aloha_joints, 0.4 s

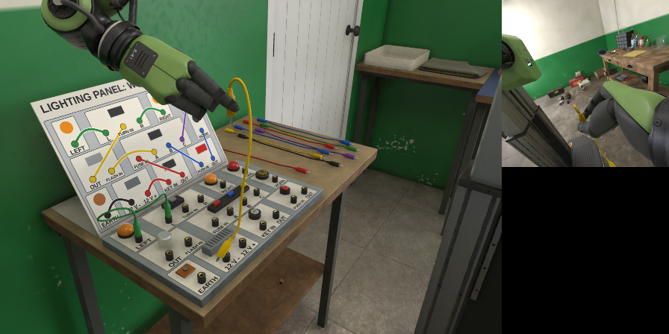R joints -52 121 75 94 99, 335 -377 1163, -69 38 -61, 45 89 4, 0, tips 15 37 124, 16 59 125, 7 45 63, -11 43 56. Torso joints 818. Camera 708 -35 1332, -69 -55 -47, -63 78 1
[-0.910, 2.111, 1.310, 1.636, 1.735, 0.00, 0.015, 0.037, 0.124, 0.016, 0.059, 0.125, 0.007, 0.045, 0.063, -0.011, 0.043, 0.056, 0.818]

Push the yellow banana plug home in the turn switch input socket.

[-0.919, 2.117, 1.312, 1.640, 1.725, 0.00, 0.017, 0.052, 0.119, 0.019, 0.042, 0.119, 0.007, 0.045, 0.063, -0.010, 0.044, 0.056, 0.818]
